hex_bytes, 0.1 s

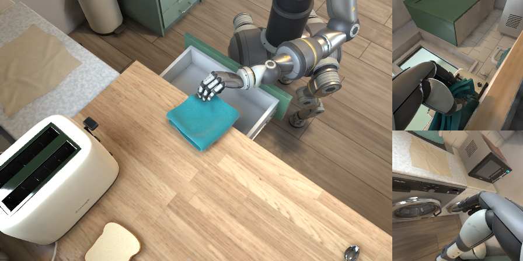R -158 581 932, -1 100 0, -100 -1 -9, 81, tips 13 -10 103, 18 89 104, 3 89 105, -11 90 102, -24 88 86. L -7 751 472, -73 47 -50, 58 81 -7, 8, tips 12 -30 104, 17 -50 106, 3 -51 105, -10 -45 102, -23 -45 92. Camera 1696, -3 90 43, 100 4 0

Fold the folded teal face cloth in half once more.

8027FF8008008008000008008008008008008008008008008008008008008008007E47E17E581D814787FFF8008008007FF80D802800800800800800800800800800
